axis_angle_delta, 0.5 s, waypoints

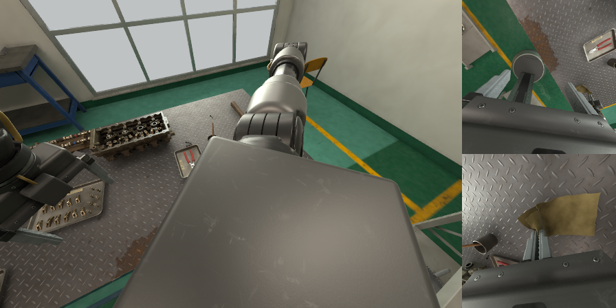R 114 -597 124, 24 -19 -95, -80 52 -31, 4. L 380 -76 533, 0 0 -100, 0 -100 0, 110. Camera 74 -71 831, 19 -58 -79, -95 -32 0

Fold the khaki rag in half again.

right position: -5.5 4.3 -3.7; rotation: -0.60 -0.80 0.02 7.3; gripper: 0.4
left position: 0.0 0.0 0.0; rotation: -0.44 -0.86 -0.27 0.1
